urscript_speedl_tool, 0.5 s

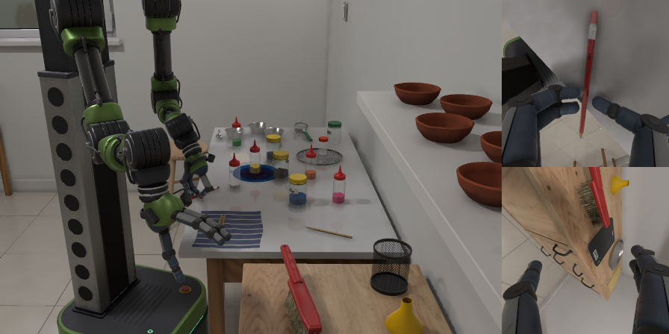R -106 541 885, 63 66 -41, 62 -75 -25, 126, tips 0 -75 146, 12 74 147, -12 74 147. L -182 727 1561, 0 100 0, 72 0 -69, 15, tips 0 17 129, 12 -15 131, -12 -15 130. Base. Camera 728, 0 37 93, 100 1 0

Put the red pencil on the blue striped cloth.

speedl(in_tool([0.000, 0.000, 0.000, 0.00, 0.00, 0.00]), a=5) # right
rq_move(0) # right
set_thumb([0.000, 0.000, 0.000]) # right
set_index([0.000, 0.000, 0.000]) # right
set_middle([0.000, 0.000, 0.000]) # right
speedl(in_tool([-0.051, 0.002, 0.000, -0.03, 0.00, -0.17]), a=5) # left
rq_move(227) # left
set_thumb([0.000, 0.000, 0.000]) # left
set_index([0.000, 0.000, 0.000]) # left
set_middle([0.000, 0.000, 0.000]) # left
set_base([0.000, 0.000, 0.000])
